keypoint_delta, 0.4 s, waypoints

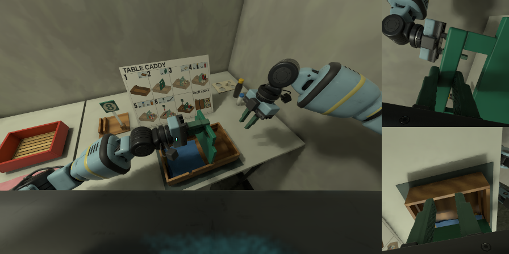R 220 395 331, -23 97 -9, 34 0 -94, 27. L 49 336 271, 95 1 32, 0 100 -1, 19. Base. Head 0 52. Camera 541, 0 79 62, 100 0 0

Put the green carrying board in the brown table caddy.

R500500500500500500500500500 L500502500500481500500520500
